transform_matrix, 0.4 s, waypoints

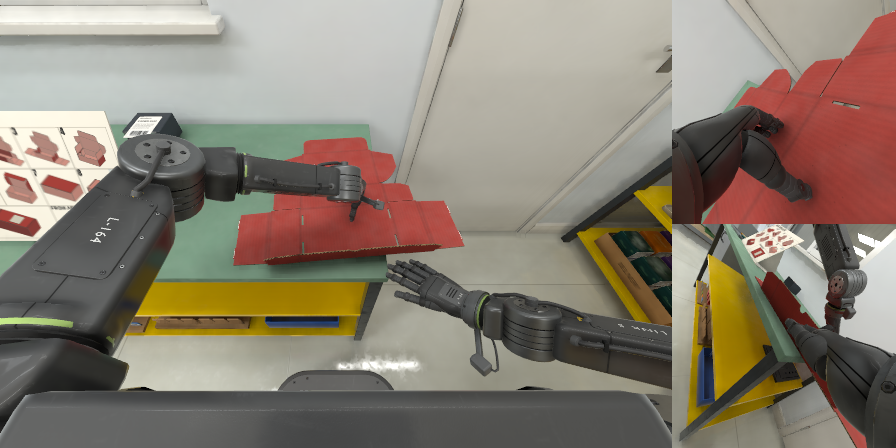R 299 -172 778, 19 20 -96, 65 71 27, 25, tips 47 87 63, 23 121 81, 3 129 86, -15 122 82, -33 103 71. L 570 -58 773, 2 0 -100, -96 29 -2, 81, tips 13 7 103, 18 -89 104, 3 -89 105, -11 -90 102, -24 -88 86. Base. Head 0 54. Camera 123 -1 1307, 58 0 -81, 0 -100 0
right matrix: -0.738 0.649 0.186 0.299 0.675 0.711 0.199 -0.172 -0.003 0.272 -0.962 0.778; gripper: 0.025; thumb: 0.047 0.087 0.063; index: 0.023 0.121 0.081; middle: 0.003 0.129 0.086; ring: -0.015 0.122 0.082; little: -0.033 0.103 0.071
left matrix: -0.295 -0.955 0.023 0.570 -0.956 0.295 -0.002 -0.058 -0.005 -0.022 -1.000 0.773; gripper: 0.081; thumb: 0.013 0.007 0.103; index: 0.018 -0.089 0.104; middle: 0.003 -0.089 0.105; ring: -0.011 -0.090 0.102; little: -0.024 -0.088 0.086
base: 0.000 0.000 0.000
head: -0.001 0.949

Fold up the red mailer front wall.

right matrix: -0.738 0.653 0.172 0.313 0.675 0.713 0.188 -0.150 0.000 0.255 -0.967 0.779; gripper: 0.026; thumb: 0.047 0.087 0.062; index: 0.023 0.120 0.081; middle: 0.003 0.129 0.085
left matrix: -0.296 -0.955 0.000 0.569 -0.955 0.296 0.003 -0.057 -0.003 0.001 -1.000 0.766; gripper: 0.080; thumb: 0.013 0.006 0.104; middle: 0.004 -0.088 0.106
head: -0.003 0.948
